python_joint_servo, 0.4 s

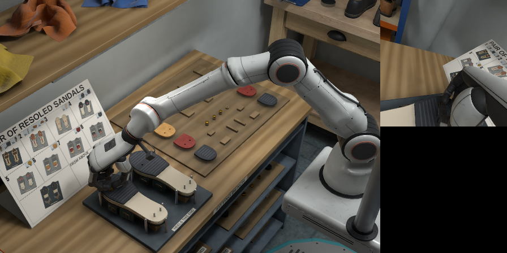R joints -36 38 85 15 26 -38, 624 480 906, -1 -1 -100, 64 77 -1, 0, tips 24 55 155, 27 76 157, 9 62 105, -14 58 93, -31 56 84. Torso joints 516. Base. Camera -233 1222 2130, 45 -60 -66, -79 -61 2
arm.servo_j([-0.634, 0.666, 1.481, 0.265, 0.460, -0.670])
arm.gripper.move(0.000)
arm.move_thumb(0.024, 0.055, 0.155)
arm.move_index(0.027, 0.076, 0.157)
arm.move_middle(0.009, 0.062, 0.105)
arm.move_ring(-0.014, 0.058, 0.093)
arm.move_little(-0.031, 0.056, 0.084)
torso.move(0.516)
base.move(0.000, 0.000, 0.000)

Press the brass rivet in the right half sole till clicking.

arm.servo_j([-0.634, 0.707, 1.488, 0.325, 0.408, -0.707])
arm.move_thumb(0.025, 0.062, 0.152)
arm.move_index(0.028, 0.067, 0.153)
arm.move_middle(0.009, 0.062, 0.102)
arm.move_ring(-0.014, 0.058, 0.091)
arm.move_little(-0.030, 0.056, 0.082)
